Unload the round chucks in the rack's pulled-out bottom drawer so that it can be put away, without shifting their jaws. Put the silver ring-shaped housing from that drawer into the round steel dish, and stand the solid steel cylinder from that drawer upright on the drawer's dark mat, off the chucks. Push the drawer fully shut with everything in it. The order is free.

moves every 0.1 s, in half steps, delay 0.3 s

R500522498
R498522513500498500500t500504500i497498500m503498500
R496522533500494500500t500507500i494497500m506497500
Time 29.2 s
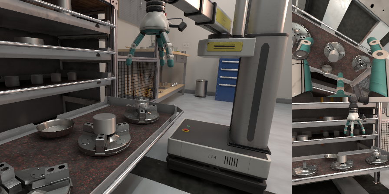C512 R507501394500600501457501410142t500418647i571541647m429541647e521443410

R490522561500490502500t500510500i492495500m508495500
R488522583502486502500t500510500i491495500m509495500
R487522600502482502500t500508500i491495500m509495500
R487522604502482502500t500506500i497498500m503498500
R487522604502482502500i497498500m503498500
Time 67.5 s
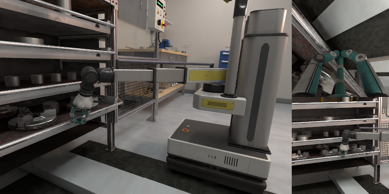C512 R418577453471595513506516401005t500489647i509505647m491504647e459521453

R464520516
R470520513
R473522511m490498502
R479522508
R483520507
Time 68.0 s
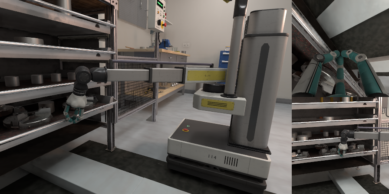C512 R410577457471595513506516401005t500490647i509505647m491505646e450521457

R485520507m492499503
R483520507m491499503
hold
R487522504
Rm488498504
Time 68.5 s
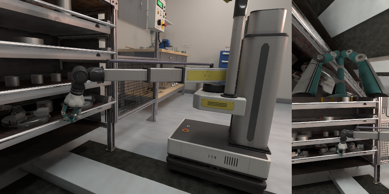C512 R407577459471595513506516401004t500490647i509505647m493505646e446521458

hold
R490522502t500496501i501501500m486498504
R507522495t500491501i504502500m482500504
R531522482t500486501i507504500m477503503
R563522467t500487500i509505500m474506502
R589522454t500490499i510506500m485509499
R601522450t500492500i511506500m498508498
R601522450t500491500i511506500m502507498
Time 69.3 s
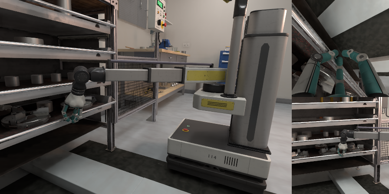C512 R409577458471595514505516401018t500483647i512507647m481505648e449521457

R582522459t500490500i511506500m500505499
R558520472t500489500i510506500m495505500
R528522485t500489500i510506500m492506500
R508522497t500489500i510506500m490506500
Rt500489500i510506500m490506500
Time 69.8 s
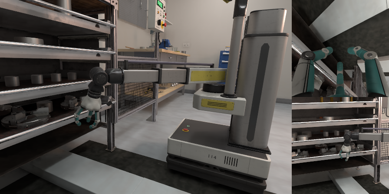C512 R433577446470594514505516401050t500467647i528516647m470516647e472522448

R500520500t500489500i510506500m490506500
Rt500489500i510506500m490506500
Rt500489500i511506500m490506500
Rt500489500i511506500m490506500
Rt500489500i510506500m490506500
